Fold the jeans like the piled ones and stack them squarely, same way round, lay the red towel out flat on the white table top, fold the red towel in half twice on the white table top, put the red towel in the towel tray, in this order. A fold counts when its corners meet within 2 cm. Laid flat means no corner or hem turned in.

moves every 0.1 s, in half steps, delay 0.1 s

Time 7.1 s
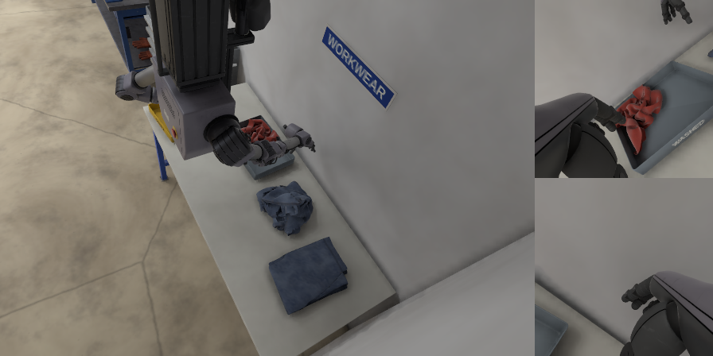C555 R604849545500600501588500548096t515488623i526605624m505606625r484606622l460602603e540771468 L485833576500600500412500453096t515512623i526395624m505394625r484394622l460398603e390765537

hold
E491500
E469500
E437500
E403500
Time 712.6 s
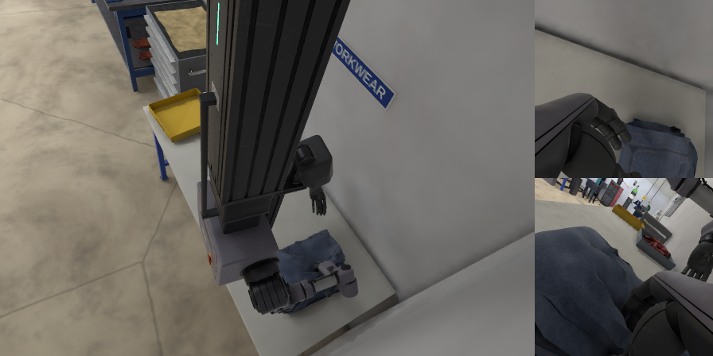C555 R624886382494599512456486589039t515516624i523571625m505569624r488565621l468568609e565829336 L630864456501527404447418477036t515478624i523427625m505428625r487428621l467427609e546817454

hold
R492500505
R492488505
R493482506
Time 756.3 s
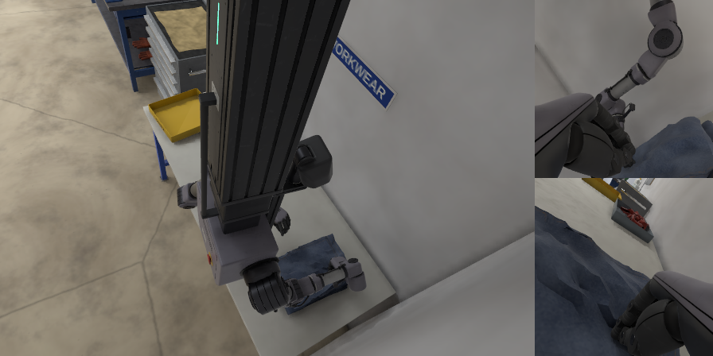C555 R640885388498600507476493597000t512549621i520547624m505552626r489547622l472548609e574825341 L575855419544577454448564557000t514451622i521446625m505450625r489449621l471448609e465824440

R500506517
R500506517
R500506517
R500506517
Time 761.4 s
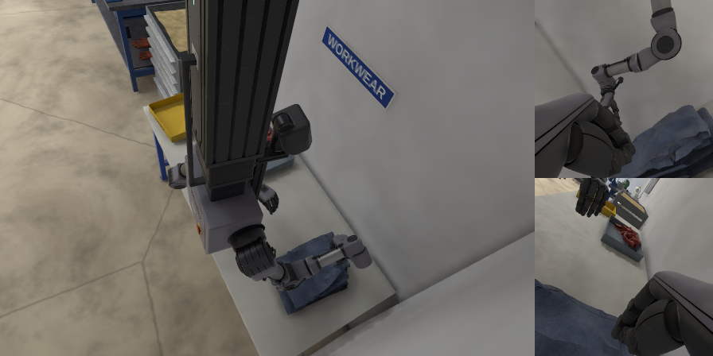C555 R633854405498600507474493596000t512550621i520547624m505554627r489551622l471552609e568825359 L560855449545577455446564555000t514451622i521446625m505450625r489449621l471448609e450824467

B495568510
B495570510
B494573510
B494575510
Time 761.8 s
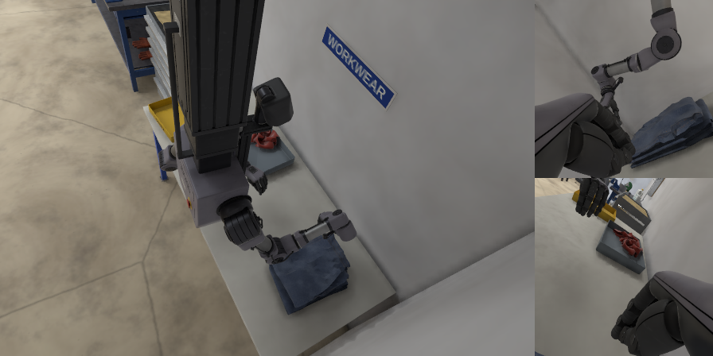C555 R620854434498600507471493595000t512550621i520547624m505554627r489551622l471552609e557825386 L546855476547577457445564554000t514451622i521446625m505450625r489449621l471448609e435824491

B494576510
B495576510
B495574510
B495572510
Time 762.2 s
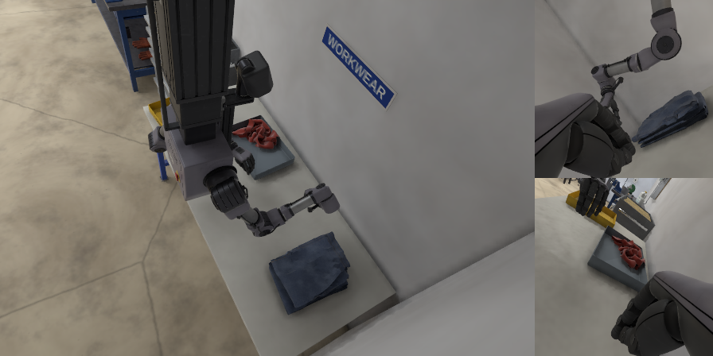C555 R605854466497600506468493595000t512550621i520547624m505554627r489551622l471552609e543825417 L530855506548577458443564552000t514451622i521446625m505450625r489449621l471448609e419824518

R499500497 B495571510
B495568509
B495565508
B496561508
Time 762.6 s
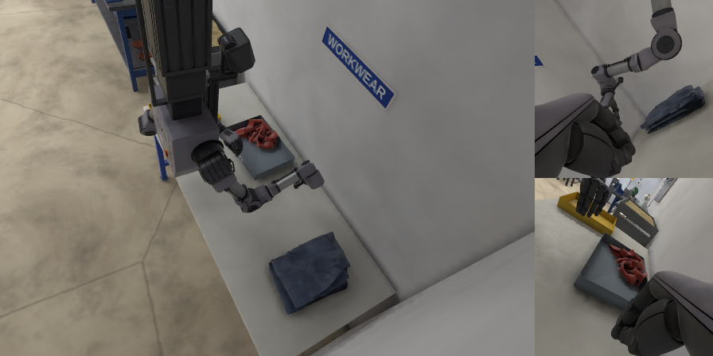C555 R590854495497600506466493594000t512550621i520547624m505554627r489551622l471552609e529825445 L514855534549577459442564550000t514451622i521446625m505450625r489449621l471448609e402824542

B496556508
B496551507
B497546506
B497539505
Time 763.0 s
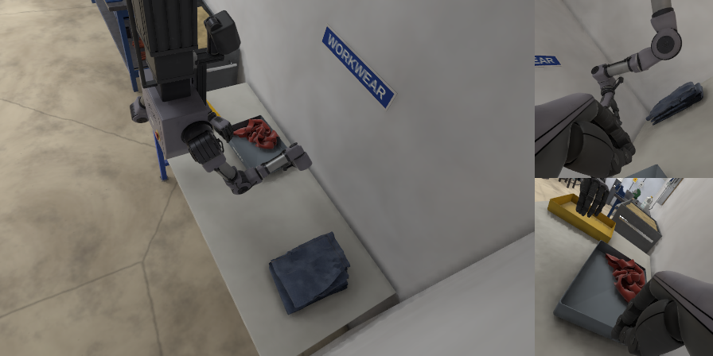C555 R577854519497600506463493593000t512550621i520547624m505554627r489551622l471552609e518825467 L500855556550577461441564549000t514451622i521446625m505450625r489449621l471448609e389824561

B498533505
B498525504
B499518502
B499511501
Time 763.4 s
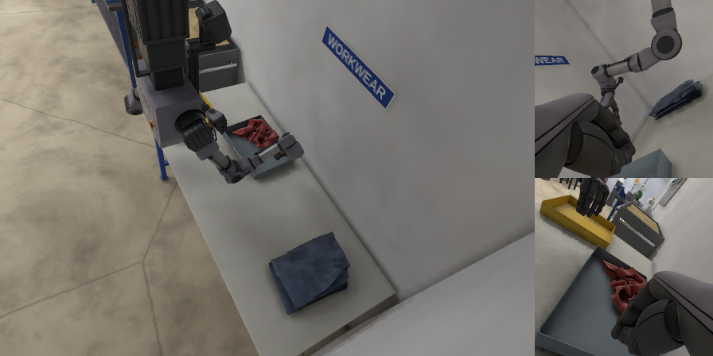C555 R569854533497600506462493592000t512550621i520547624m505554627r489551622l471552609e511825480 L492855569550577461440564548000t514451622i521446625m505450625r489449621l471448609e380824573

hold
hold
hold
hold
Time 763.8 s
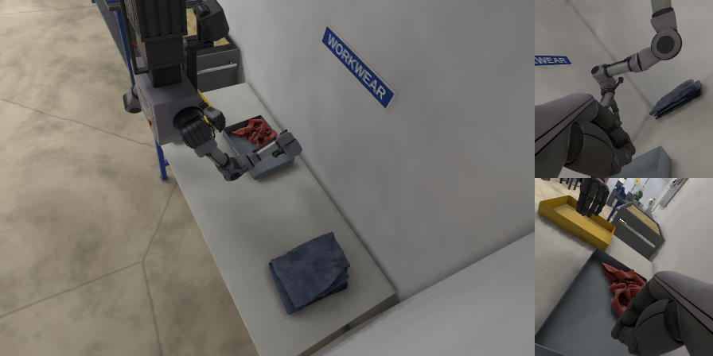C555 R568854536497600506462493592000t512550621i520547624m505554627r489551622l471552609e509825482 L490855571551577461440564548000t514451622i521446625m505450625r489449621l471448609e378824575

hold
hold
hold
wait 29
B500501508
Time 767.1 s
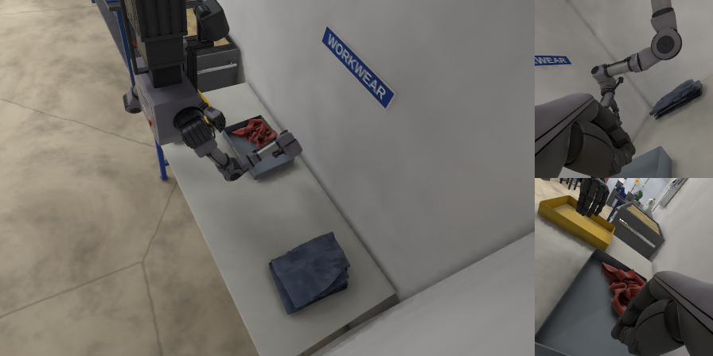C555 R568854535497600506462493592000t512550621i520547624m505554627r489551622l471552609e509825482 L490855571551577461440564548000t514451622i521446625m505450625r489449621l471448609e378824575

B501504522
B501508540
B501512554
B501514565
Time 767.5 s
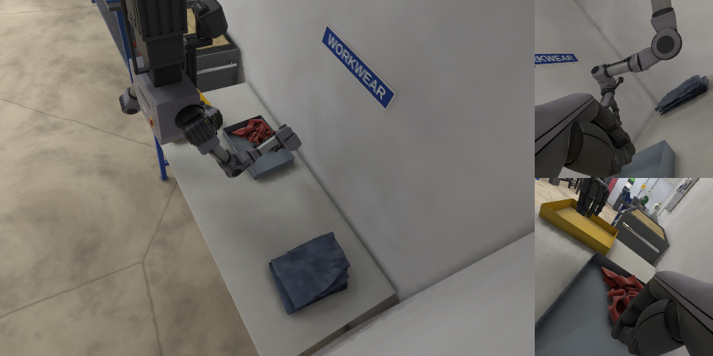C555 R565854547497600506455493589000t512550621i520547624m505554627r489551622l471552609e510825488 L485855577553577465436564543000t514451622i521446625m505450625r489449621l471448609e374824573

B501515570
B501514570
B501513566
B501511556
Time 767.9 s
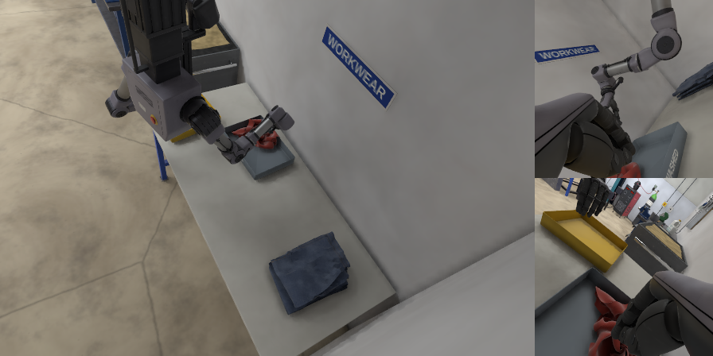C555 R552854578495600505438493578000t512550621i520547624m505554627r489551622l471552609e511825508 L468855591559577477429564530000t514451622i521446625m505450625r489449621l471448609e361824565

B501509541
B500506525
hold
hold
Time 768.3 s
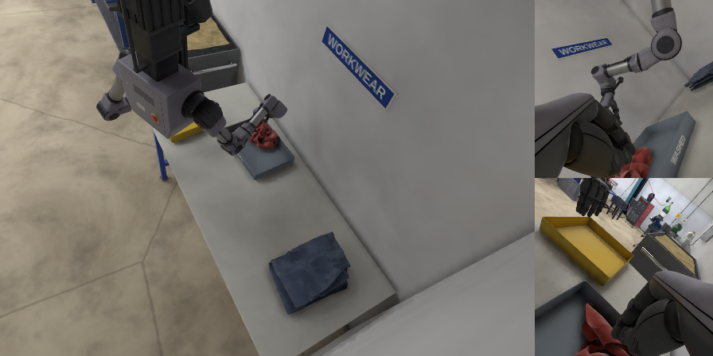C555 R542854593495600505430493571000t512550621i520547624m505554627r489551622l471552609e508825522 L457855597561577483426564522000t514451622i521446625m505450625r489449621l471448609e352824558

hold
hold
hold
hold
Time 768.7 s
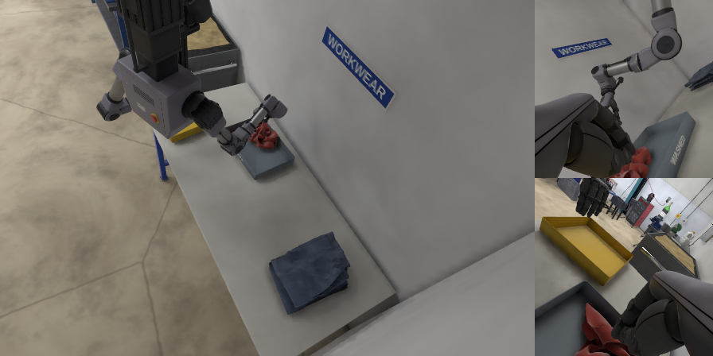C555 R543854592495600505430493571000t512550621i520547624m505554627r489551622l471552609e509825521 L458855596561577483426564522000t514451622i521446625m505450625r489449621l471448609e353824558

hold
R487516506507502505500t507523486i499486492m500488493r500501500l500501501
R472534513512504511500t505507496i500500499m500501498r499510502l498510503
R466544515514506514500t500476504i502527504m500519500r498524502l495523503
R467542516516506513500t501462505i503534503m500530501r497533500l494527500
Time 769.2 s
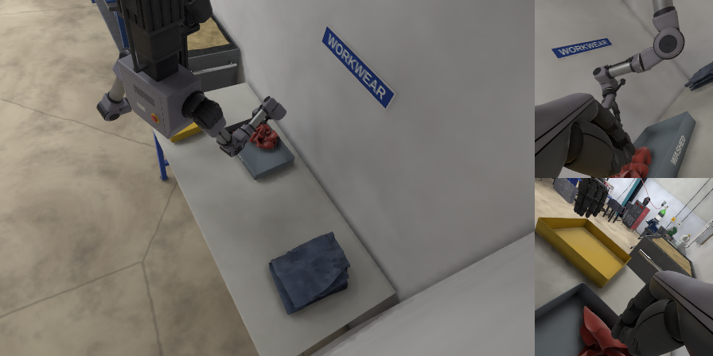C555 R540857594491599509432488572000t512550621i521548624m505555626r489553622l470555610e507826519 L458855596561577483426564522000t514451622i521446625m505450625r489449621l471448609e353824558

R469540515516506513500t502457504i503535500m500529499
R466542515517506515500t503474500i502519498l498509498
R466542515517506515500r499506499
R467542516516506513500r500503499l499506499
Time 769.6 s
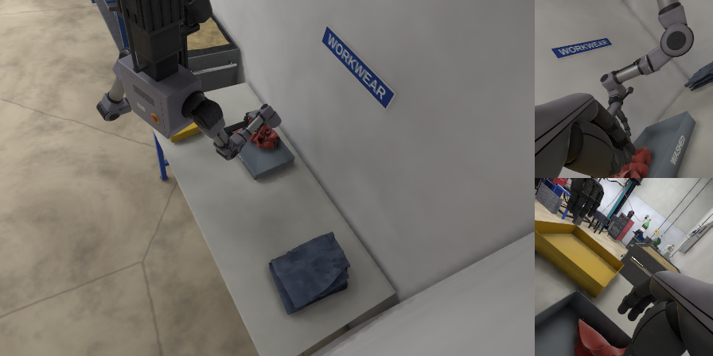C555 R533866598482596520437473572062t514509625i524586626m505586626r486586622l465579612e503829516 L458855596561577483426564522000t514451622i521446625m505450625r489449621l471448609e352824558

R467542516514506514500
R469538515513504513500l499506499
R481526508509504508500l499505499
Rl499504499
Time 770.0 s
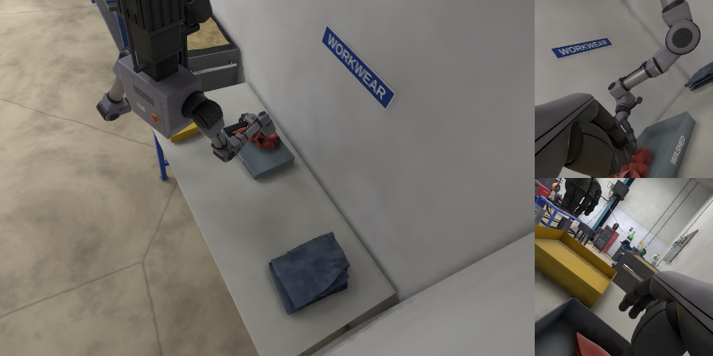C555 R526874601474591531443459571067t515506624i524588626m505588625r486588622l464584610e500830514 L458855596561577483426564522000t514451622i521446625m505450625r489449621l471448609e352824558

R500500500
hold
hold
hold
